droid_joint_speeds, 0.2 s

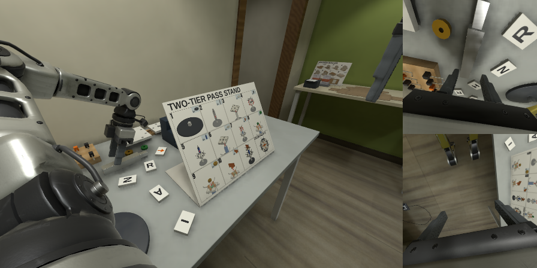R joints 124 4 -79 63 -63 115 -111, 404 11 1104, 0 0 -100, 0 100 0, 110. L joints 21 116 -50 92 108 -88 -17, 175 601 814, -42 0 -91, 1 -100 0, 50. Torso joints 256. Base. Head 48 29. Camera 101 68 1156, 58 65 -49, 74 -67 0

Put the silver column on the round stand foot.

[0.00, 0.00, 0.00, 0.00, 0.00, 0.00, 0.00, 0.00, -0.03, -0.07, 0.05, -0.14, -0.03, -0.05, -0.07, 0.55, 0.000, 0.000, 0.000, 0.00, 0.00, 0.00]
